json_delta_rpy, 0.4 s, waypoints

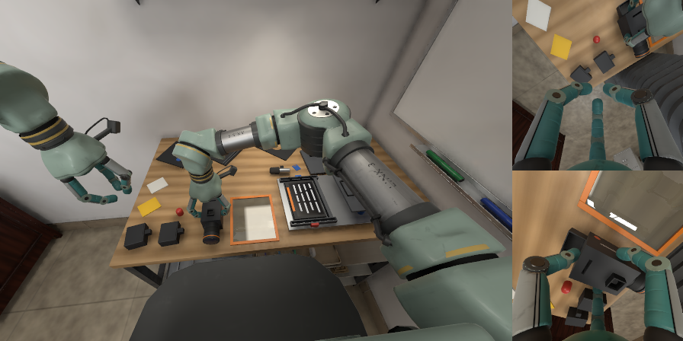R 447 100 831, 0 0 -100, -100 -1 0, 61, tips 0 -37 146, 34 20 146, -34 20 146. L 403 285 997, 0 -18 -98, 0 -98 18, 20, tips 0 18 147, 16 -9 147, -15 -9 147. Base. Head -6 46. Camera 106 -5 1340, 69 -7 -72, -10 -100 0

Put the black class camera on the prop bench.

{"right": {"position": {"x": -0.9, "y": 0.1, "z": -0.3}, "rotation": {"roll": -0.1, "pitch": 0.0, "yaw": 0.0}, "grip": 0.54, "thumb": {"thumb_x": 0.0, "thumb_y": -10.8, "thumb_z": 0.4}, "index": {"index_x": 9.3, "index_y": 5.1, "index_z": 0.2}, "middle": {"middle_x": -8.8, "middle_y": 5.2, "middle_z": 0.1}}, "left": {"position": {"x": 0.0, "y": 0.1, "z": 0.0}, "rotation": {"roll": 0.1, "pitch": 0.0, "yaw": 0.0}, "thumb": {"thumb_x": 0.0, "thumb_y": 0.1, "thumb_z": 0.0}, "index": {"index_x": -0.4, "index_y": 0.4, "index_z": 0.2}, "middle": {"middle_x": -0.4, "middle_y": 0.6, "middle_z": 0.1}}, "base": {"forward": 0.0, "left": 0.1, "turn_left": 0.0}, "head": {"pan": 0.0, "tilt": -0.1}}
